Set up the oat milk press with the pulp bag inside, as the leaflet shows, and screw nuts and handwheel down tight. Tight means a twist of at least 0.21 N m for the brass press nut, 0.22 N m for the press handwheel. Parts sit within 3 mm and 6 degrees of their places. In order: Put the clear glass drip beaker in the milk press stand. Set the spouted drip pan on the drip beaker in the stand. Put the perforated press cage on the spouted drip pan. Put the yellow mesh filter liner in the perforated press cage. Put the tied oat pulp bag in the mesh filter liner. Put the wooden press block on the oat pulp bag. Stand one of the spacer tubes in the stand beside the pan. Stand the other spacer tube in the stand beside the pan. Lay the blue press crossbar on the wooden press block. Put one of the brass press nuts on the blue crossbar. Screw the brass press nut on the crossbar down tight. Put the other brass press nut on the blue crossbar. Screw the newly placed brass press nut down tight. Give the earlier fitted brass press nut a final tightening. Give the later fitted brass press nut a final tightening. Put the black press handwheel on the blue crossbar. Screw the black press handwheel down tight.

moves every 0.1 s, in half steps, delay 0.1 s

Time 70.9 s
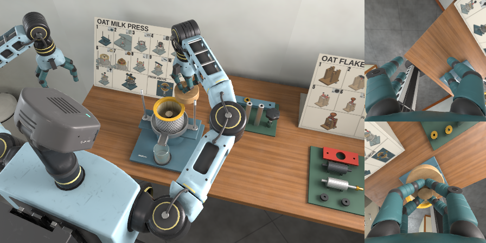C553 R497706442501600501571500430000t518493629i519507630m481509631r481492630e529667374 L393702448500600500586500550083t518550631i519450631m481450631r481550631e333675409

R428516443i500492498r500513493
R457512461i500490496r500514493
R479506478i500488495r500514493
hold
hold
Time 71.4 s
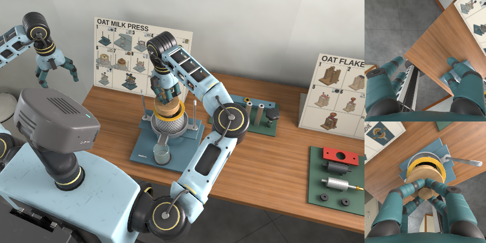C553 R485708434500600501571500430000t518493629i519506631m481509631r481493630e530667373 L393702448500600500586500550083t518550631i519450631m481450631r481550631e333675409

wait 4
R502498496
hold
hold
R509500499498500501500
R513502502
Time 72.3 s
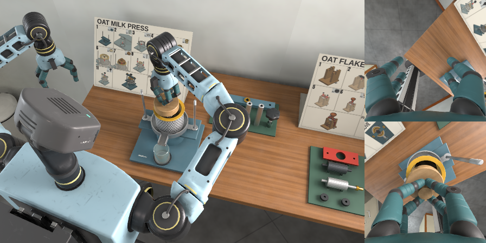C553 R485708433500600500571500430000t518493629i519506631m481509631r481493630e531667373 L393702448500600500586500550083t518550631i519450631m481450631r481550631e333675409

R514508503
R510514501
R506516499
R503520498
R502528496
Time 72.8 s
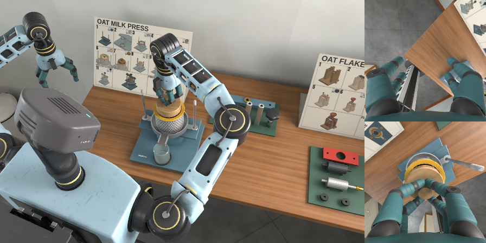C553 R487711434500600499571500430000t518493629i519506631m481509631r481493630e531669373 L393702448500600500586500550083t518550631i519450631m481450631r481550631e333675409

R501540497
R501550497499500503500
R500554500
R502548499
R501534497
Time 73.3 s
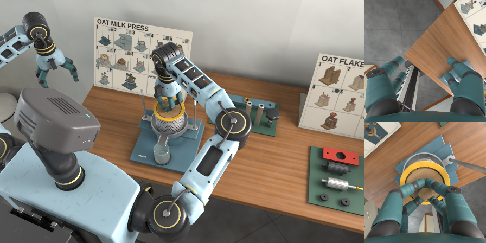C553 R487721435499600499571500430000t518493629i519506631m481509631r481493630e532673373 L393702448500600500586500550083t518550631i519450631m481450631r481550631e333675409

R500520496
hold
R501500497
hold
hold
R502500496t499502499i500499499m500496498r500501499
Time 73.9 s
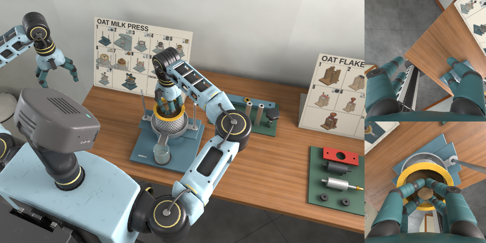C553 R487724435499600499571500430000t518493629i519506631m481509631r481493630e533675373 L393702448500600500586500550083t518550631i519450631m481450631r481550631e333675409

Rt500499500i500499500m500501500r500500501
Rt500498500i500502500m500502500r500498500
R501496497t500496500i500504500m500505500r500497500
R501484497t500489501i500514500m500512500r500490499
R502468496t500477501i500525499m500521499r500479499e494478501
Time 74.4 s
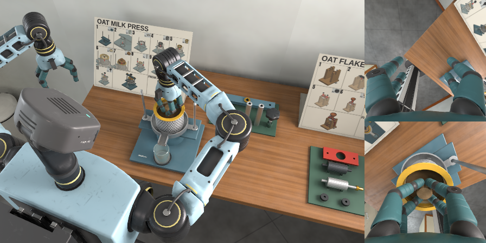C553 R487724434499600499571500430004t519489629i519509631m481513631r481488631e533674373 L393702448500600500586500550083t518550631i519450631m481450631r481550631e333675409

R504452488502504499500t500479501i500524499m500516500r500478499e500472496
R512448474500510500500t500490501i500513500m500509500r500488501
R529452440500520500500i500503501r500497501
R552460408500530500500t500502500i500498501r500502501
R575472384499542498500
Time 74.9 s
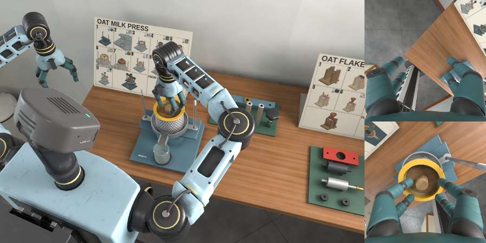C553 R489715429499600500566501425045t519470631i519531631m481529631r481469631e538670367 L393702448500600500586500550083t518550631i519450631m481450631r481550631e333674409

R594482374499550498500
R616498387497558499500
R633510407497562499500
R648528436497562499500
R657540458497560499500
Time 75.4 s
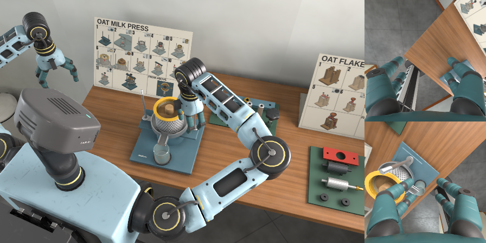C553 R511713408499600501534501406042t519471631i519529631m481529631r481471631e556672343 L393701448500600500586500550083t518550631i519450631m481450631r481550631e333674409

R660550475496556498500e529524417
R659554485496552498500
R653554489499546498500
R642548491499538498500
R614538491501528497500
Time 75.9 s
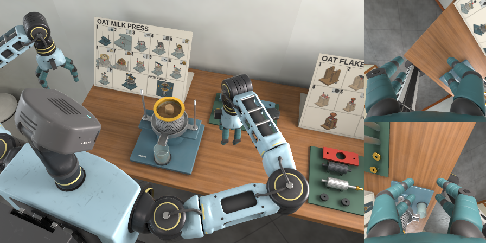C553 R543723404499600500497500400042t519471631i519529631m481529631r481471631e560677329 L393702448500600500586500550083t518550631i519450631m481450631r481550631e333675409

R580526493501518497500
R546516495
hold
hold
hold
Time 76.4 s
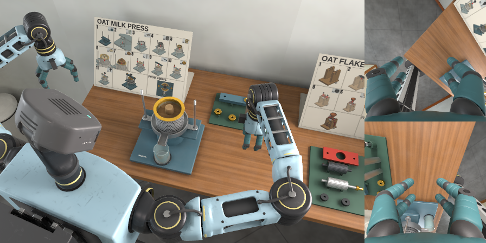C553 R556727403499600500487500401042t519471631i519529631m481529631r481471631e561679327 L393701448500600500586500550083t518550631i519450631m481450631r481550631e333675409

hold
hold
hold
R497500499
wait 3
R499498498
